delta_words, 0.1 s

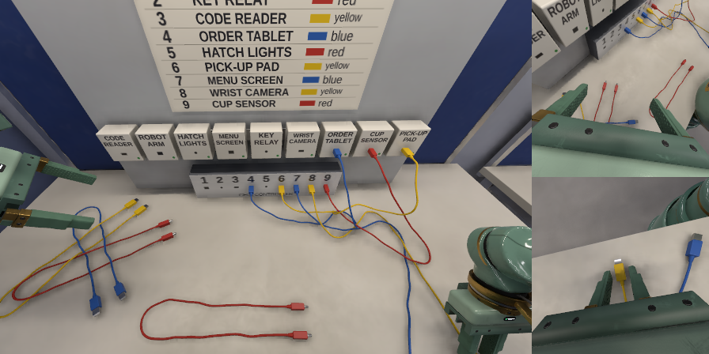R 382 479 36, 2 87 -50, -100 0 -4, 30. L -334 283 236, 55 77 32, 50 0 -87, 110. Base. Head -3 44. Camera 499, 0 70 72, 100 0 0

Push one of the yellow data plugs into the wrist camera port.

R down 3 near 2 tipaway 0 B500500500
